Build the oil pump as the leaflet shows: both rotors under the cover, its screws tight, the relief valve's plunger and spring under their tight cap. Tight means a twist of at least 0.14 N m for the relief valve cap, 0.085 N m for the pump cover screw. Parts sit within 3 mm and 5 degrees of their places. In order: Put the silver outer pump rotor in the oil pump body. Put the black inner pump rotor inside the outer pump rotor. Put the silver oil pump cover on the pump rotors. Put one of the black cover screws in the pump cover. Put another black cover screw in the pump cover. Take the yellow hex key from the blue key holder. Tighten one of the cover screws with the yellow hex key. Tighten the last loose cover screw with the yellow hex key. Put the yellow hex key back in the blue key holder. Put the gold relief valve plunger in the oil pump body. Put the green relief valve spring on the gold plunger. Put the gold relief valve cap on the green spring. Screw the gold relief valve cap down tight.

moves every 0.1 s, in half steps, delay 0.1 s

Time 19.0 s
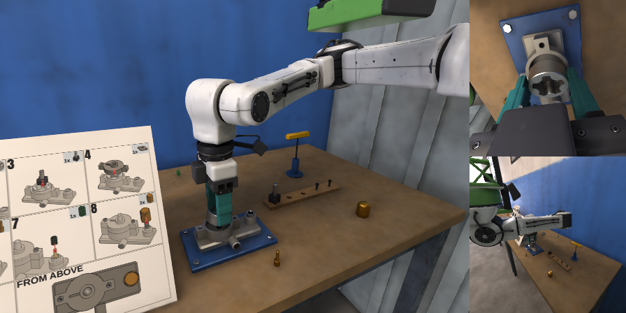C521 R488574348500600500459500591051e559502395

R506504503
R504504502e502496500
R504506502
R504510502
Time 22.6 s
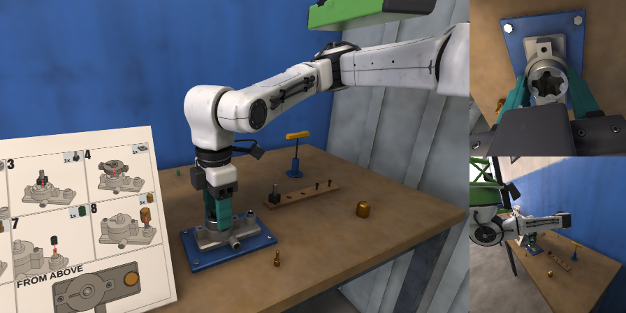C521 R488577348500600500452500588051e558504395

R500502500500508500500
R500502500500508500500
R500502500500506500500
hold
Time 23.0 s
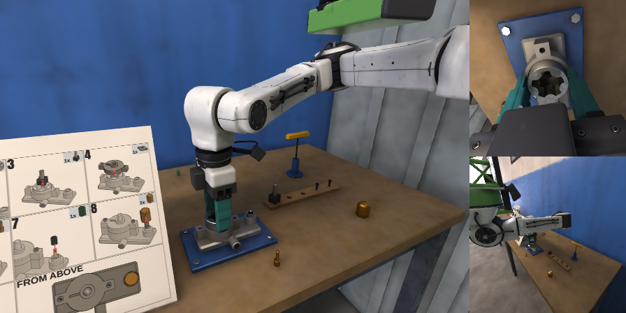C521 R488577348500600500458501591051e558504395

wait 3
R500500500
hold
R500502500
R500502500
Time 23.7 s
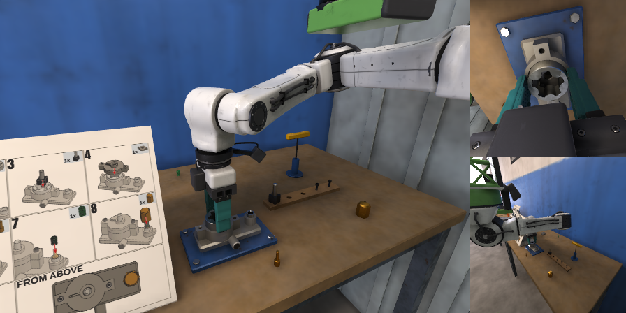C521 R488578348500600500459500591051e558504395

R500502500
R500502500
hold
R500500500
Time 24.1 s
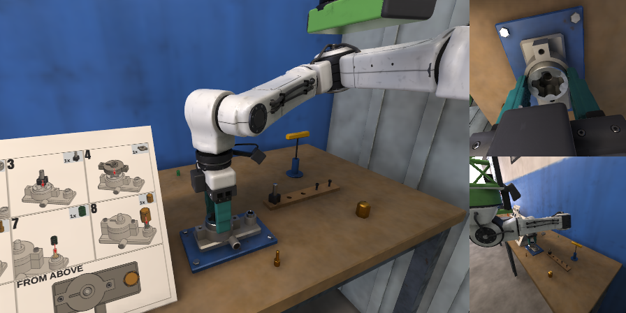C521 R488579348500600500459500591051e558505395

hold
hold
R500500500500500500514
R500500500500500500510
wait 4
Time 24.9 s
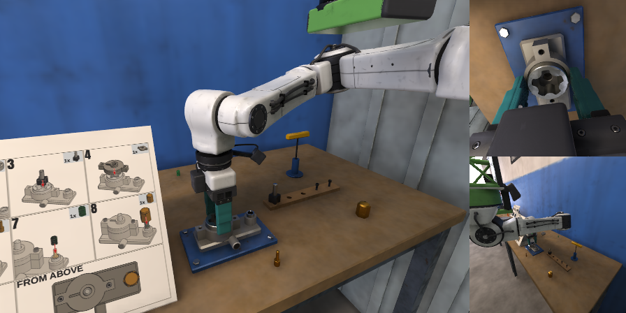C521 R488579348500600500459500591061e558505395

hold
hold
R502482502
R507464507
R522452522
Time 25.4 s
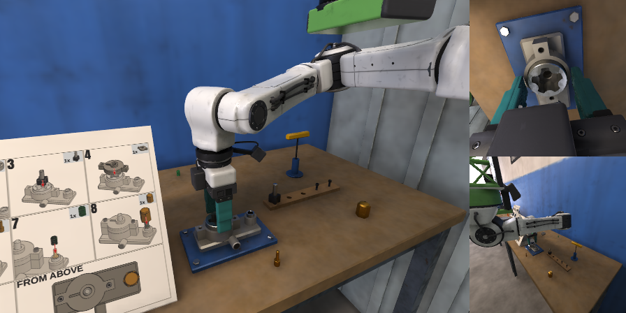C521 R488576349500600500459500591061e559504395

R538450540500498500500
R551460552500496500500e577462512
R558476556500492500474
R560486561500492500500
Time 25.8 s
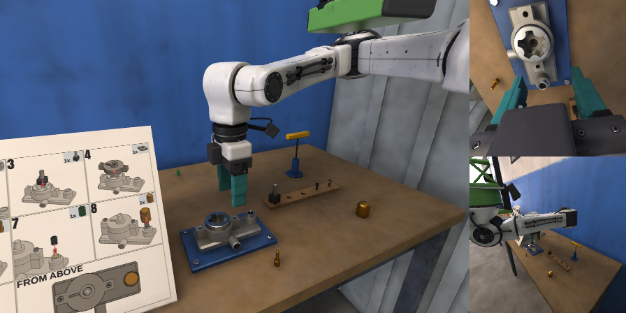C521 R497567357500600500457500590061e570497397

R562492561500492500500
R562498561500492500500
R562504559500492498500e581490492
R562508559500492498500
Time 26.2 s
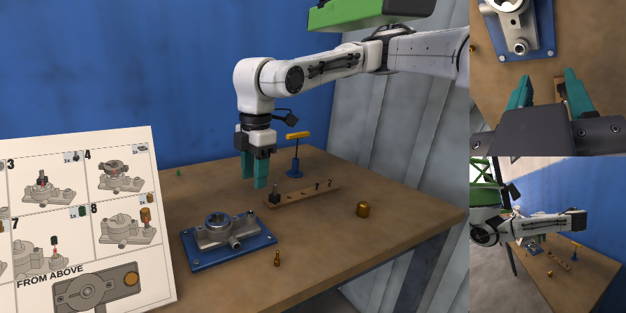C521 R510566370500600500451500587040e589495397

R558512558500492500500
R549518549502492500500
R537524534502494500500
R520524518500496500500
